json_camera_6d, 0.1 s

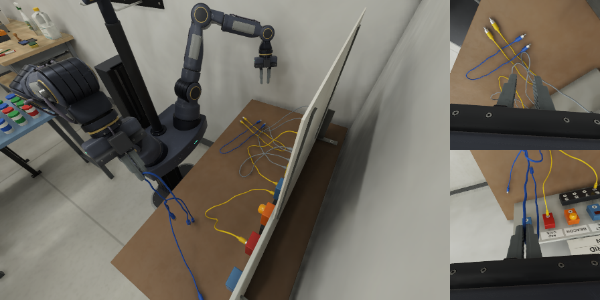R -194 55 472, 36 78 50, 66 -60 46, 3. L 214 -370 1087, 7 85 53, 100 -6 -3, 25. Base. Camera 1652, -6 -65 -76
{"right": {"position": [-0.194, 0.055, 0.472], "rotation": [-0.661, -0.162, 0.732, 0.655, -0.599, 0.459], "gripper": 0.003}, "left": {"position": [0.214, -0.370, 1.087], "rotation": [-0.009, -0.528, 0.849, 0.998, -0.063, -0.029], "gripper": 0.025}, "base": [0.000, 0.000, 0.000]}

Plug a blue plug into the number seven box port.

{"right": {"position": [-0.194, 0.044, 0.460], "rotation": [-0.663, -0.159, 0.731, 0.654, -0.599, 0.463], "gripper": 0.000}, "left": {"position": [0.214, -0.369, 1.087], "rotation": [-0.009, -0.528, 0.849, 0.998, -0.062, -0.028], "gripper": 0.025}, "base": [0.000, 0.000, 0.000]}
